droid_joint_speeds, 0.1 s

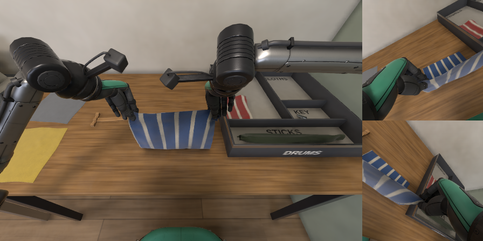R joints 106 43 -92 128 66 -95 81, 410 -95 239, -9 -17 -98, 100 -1 -9, 0, tips 15 46 123, 23 53 126, 3 47 125, -13 47 122, -28 49 110. L joints 35 42 -19 136 50 -102 55, 408 136 238, -9 -26 -96, -100 2 9, 0, tips 14 -42 125, 23 -51 126, 4 -49 126, -12 -47 121, -28 -49 109. Torso joints 282. Base. Head 0 43. Camera 120 0 535, 67 0 -74, 0 -100 0

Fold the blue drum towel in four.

[-0.08, -0.05, -0.19, 0.19, 0.05, -0.03, 0.24, 1.00, 0.000, 0.000, 0.000, 0.000, 0.000, 0.000, 0.000, 0.000, 0.000, 0.000, 0.000, 0.000, 0.000, 0.000, 0.000, -0.43, 0.12, 0.05, 0.24, 0.03, 0.06, 0.07, 0.99, 0.000, 0.000, 0.000, 0.000, 0.000, 0.000, 0.000, 0.000, 0.000, 0.000, 0.000, 0.000, 0.000, 0.000, 0.000, -0.002, 0.000, 0.000, 0.00, 0.00, 0.00]
